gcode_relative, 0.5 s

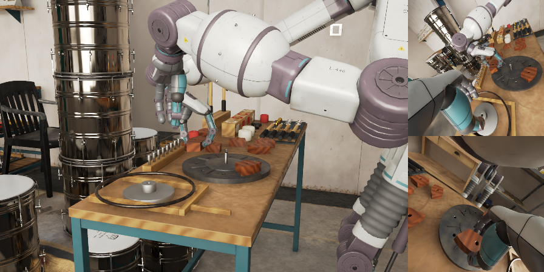R 570 102 92, -1 0 -100, -100 -3 1, 46, tips 21 24 153, 30 90 154, 6 91 154. L 520 401 215, 0 0 -100, -64 76 0, 50, tips 21 -23 153, 29 -93 154, 6 -93 154. Camera 103 1283 390, 34 -91 -22, -94 -35 1

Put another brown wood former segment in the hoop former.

T1 G91 G1 X-2.0 Y18.0 Z-31.3 A0.0 B-0.1 C10.1 S31.8
T2 G91 G1 X0.0 Y0.0 Z0.0 A0.0 B0.0 C0.0 S50.1
